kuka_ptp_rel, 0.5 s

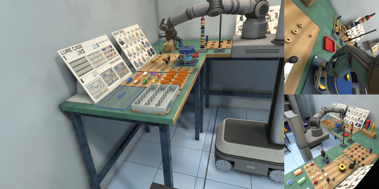R joints -38 76 -57 57 26 93 106, 514 29 888, -19 9 -98, -43 -91 0, 0, tips 15 28 91, 16 45 91, 5 36 59. Torso joints 587. Base. Camera 167 1428 1223, 40 -82 -42, -91 -39 -11

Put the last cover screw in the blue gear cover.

PTP_REL {A1 -0.22, A2 0.17, A3 0.17, A4 0.37, A5 0.10, A6 -0.40, A7 0.17}
